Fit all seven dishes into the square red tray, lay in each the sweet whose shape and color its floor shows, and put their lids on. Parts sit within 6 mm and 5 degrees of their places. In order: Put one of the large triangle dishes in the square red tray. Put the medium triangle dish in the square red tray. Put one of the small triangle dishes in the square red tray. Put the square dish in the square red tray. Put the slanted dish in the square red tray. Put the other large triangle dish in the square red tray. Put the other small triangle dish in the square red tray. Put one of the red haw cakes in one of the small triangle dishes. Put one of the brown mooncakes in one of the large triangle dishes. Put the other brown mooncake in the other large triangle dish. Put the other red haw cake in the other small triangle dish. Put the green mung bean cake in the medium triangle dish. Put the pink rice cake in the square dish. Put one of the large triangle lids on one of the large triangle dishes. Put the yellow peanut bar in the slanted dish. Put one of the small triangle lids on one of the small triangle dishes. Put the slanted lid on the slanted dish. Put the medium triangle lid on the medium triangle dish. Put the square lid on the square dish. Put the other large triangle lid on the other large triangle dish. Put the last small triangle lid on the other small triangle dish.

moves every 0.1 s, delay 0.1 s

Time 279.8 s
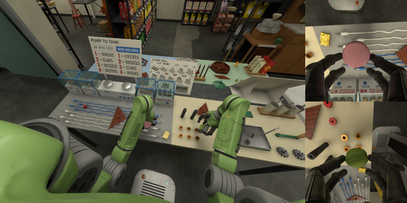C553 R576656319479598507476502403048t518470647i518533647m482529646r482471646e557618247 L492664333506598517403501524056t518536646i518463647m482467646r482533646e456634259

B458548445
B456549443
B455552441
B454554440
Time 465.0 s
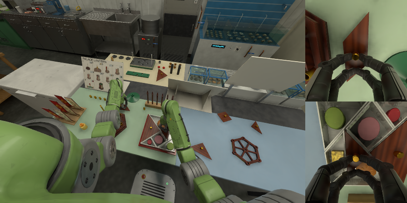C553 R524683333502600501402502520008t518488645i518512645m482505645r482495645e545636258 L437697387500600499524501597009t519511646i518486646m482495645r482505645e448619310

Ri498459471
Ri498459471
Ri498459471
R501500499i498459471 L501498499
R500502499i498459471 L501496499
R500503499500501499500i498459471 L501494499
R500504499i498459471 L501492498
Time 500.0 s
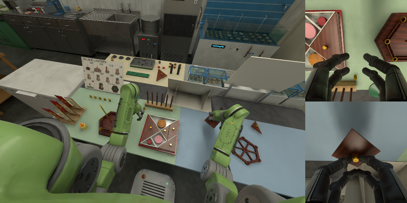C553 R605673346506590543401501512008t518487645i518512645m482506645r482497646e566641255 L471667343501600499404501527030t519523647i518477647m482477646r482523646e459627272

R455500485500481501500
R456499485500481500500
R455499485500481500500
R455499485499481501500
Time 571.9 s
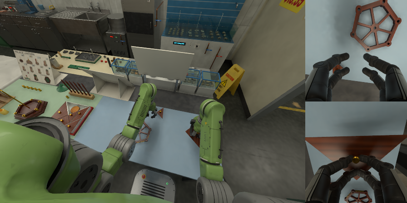C553 R563661312500600501480501402008t518488645i518513645m482506645r482497646e554625242 L495674352501600499400501507030t519523647i518477647m482477646r482523646e468629284

L525509530501488499500
L524510528502488499500
L524515526502491499500
L524519524
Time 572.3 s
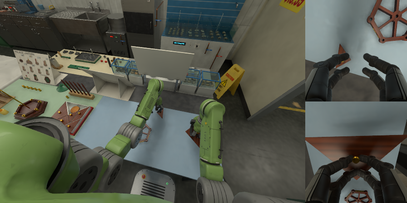C553 R563661312500600501480501402008t518488645i518513645m482506645r482497646e554625242 L507679366501600499401501488030t519523647i518477647m482477646r482523646e477626299

L521522520
L517522515
L511518509
L507511506
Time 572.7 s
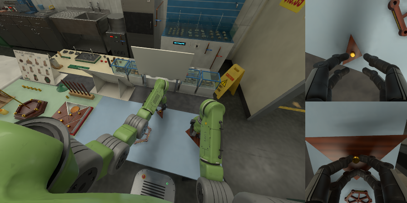C553 R563661312499600501480501402008t518488645i518513645m482506645r482497646e553625241 L515688374501600499401501486030t519523647i518477647m482477646r482523646e482622306

L503505502
hold
hold
hold
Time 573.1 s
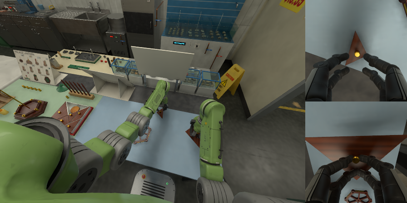C553 R563661312499600501480501402008t518488645i518513645m482506645r482497646e554625241 L517690375501600500401501486030t519523647i518477647m482477646r482523646e483622307

L499500499
hold
L499501499
L499503500
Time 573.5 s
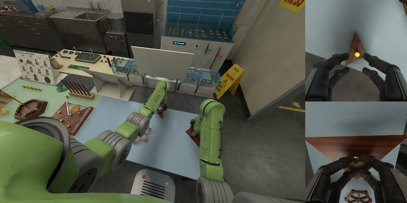C553 R563661312499600501480501402008t518488645i518513645m482506645r482497646e554625242 L517690375502600500401502486030t519523647i518477647m482477646r482523646e483622307

L498506501
L497509502500499501500
L497509502
L498508501499500500500
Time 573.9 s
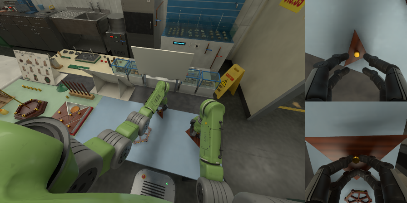C553 R563661312499600501480501402008t518488645i518512645m482506645r482497646e554625242 L516694376500600500401500486030t519523647i518477647m482477646r482523646e483621309

L499506500
L499506499
L500504499
L500503499
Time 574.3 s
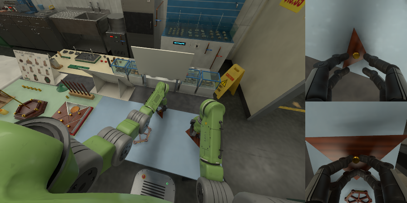C553 R563661312499600501480501402008t518488645i518512645m482506645r482497646e554625241 L516697377501600499401501486030t519523647i518477647m482477646r482523646e483620310

L499502498
hold
L499499499
hold
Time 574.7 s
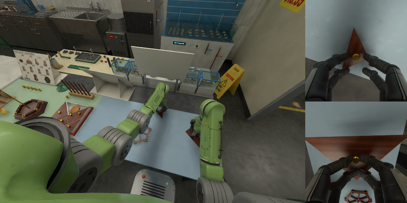C553 R563661312499600501480501402008t518488645i518512645m482506645r482497646e554625241 L516698377501600499401501486030t519523647i518477647m482477646r482523646e483621310

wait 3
L499499499
hold
hold
Lt500495500i500505500m500504500r500496500
hold
L499498498t500495500i500505500r500496500
Lt500495500i500505500m500504500r500496500
Lt500495500i500505500m500504500r500496500
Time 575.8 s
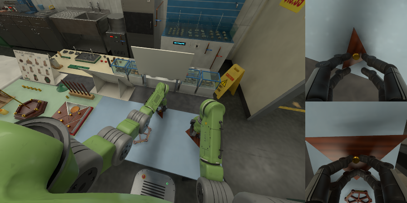C553 R563661312499600501480501402008t518488645i518512645m482506645r482497646e554625241 L516697377501600499401501486020t519518647i518482647m482481646r482519646e483621309

Lt500495500i500505500m500504500r500496500
Lt500495500i500506500m500504500r500496500
Lt500500499i500501500m500504501r500496501
L499500499t500501499m500504500r500496500
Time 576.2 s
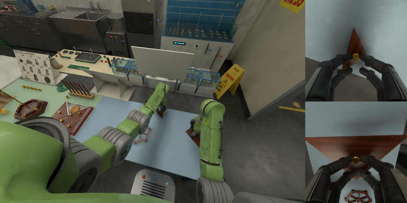C553 R563661312499600501480501402008t518488645i518512645m482506645r482497646e554625242 L516697377501600499401501486013t519514647i518485648m482485646r482515646e483621310

Li500500499m500505500r500495500
Lm500506500r500494500
Lr500495500
Lm500505500r500495500
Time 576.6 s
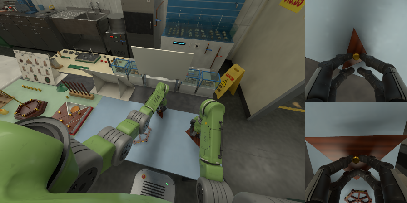C553 R563661312499600501480501402008t518488645i518512645m482506645r482497646e554625242 L516698377501600499401501486015t519515646i518485647m482491647r482509647e483621310

Lt500495498i500510496m500508496r500492496
Lt500482492i500527486m500524485r500476485
Lt500472484i500540474m500537472r500463472
Lt500469481i500542471m500539468r500461468
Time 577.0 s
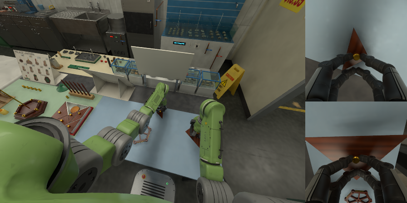C553 R563661312499600501480501402008t518488645i518512645m482506645r482497646e554625241 L516698377501600499401501486010t519514646i518488645m482495645r482505645e483621310

Lm500539469r500461469
hold
Lt500471483m500538470
hold
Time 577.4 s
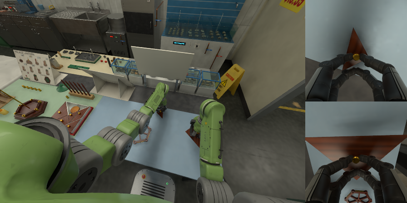C553 R563661312499600501480501402008t518488645i518512645m482506645r482497646e554625241 L516698377501600499401501486009t519512645i518488645m482495645r482505645e483621310

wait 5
L499496499
L499492499
L499487499
L499484498
L497479495500503500500
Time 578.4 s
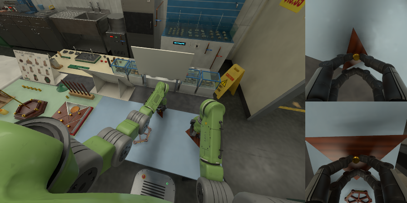C553 R563661312499600501480501402008t518488645i518512645m482506645r482497646e554625241 L516694377501600499401501486009t519512645i518488645m482495645r482505645e483621309

L494477492500507500500
L490474488501512500500
L487473484500516500500
L485476481500518500500
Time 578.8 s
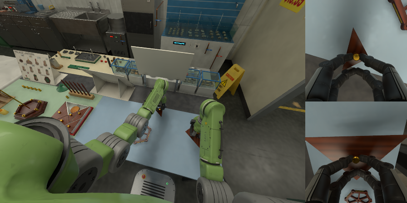C553 R563661312499600501480501402008t518488645i518512645m482506645r482497646e554625241 L513684373501600501400501498009t519512645i518488645m482495645r482505645e479624303

L484481481500518500500
L485488483499518501500
L488493486499519501500
L488495486499519501500
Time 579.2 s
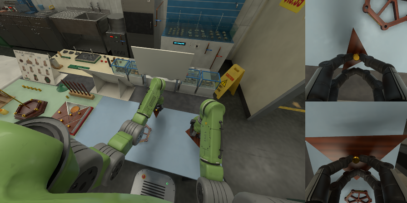C553 R563661312499600501480501402008t518488645i518512645m482506645r482497646e554625242 L507677367501600500403501524009t519512645i518488645m482495645r482505645e476626297

L487495484499519501500
L486494482500519500500
L485495481500519500500
L485495481499519500500
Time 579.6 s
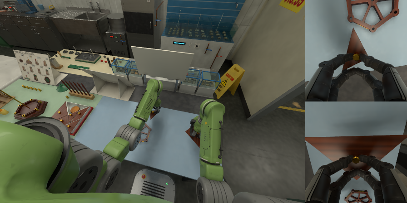C553 R563661312499600501480501402008t518488645i518512645m482506645r482497646e554625242 L501675360501600500413501550009t519512645i518488645m482495645r482505645e471627289

Re500501501 L485495482499519501500e491496485
L486494483500518501500
L486494483500518501500
L486495482499519500500
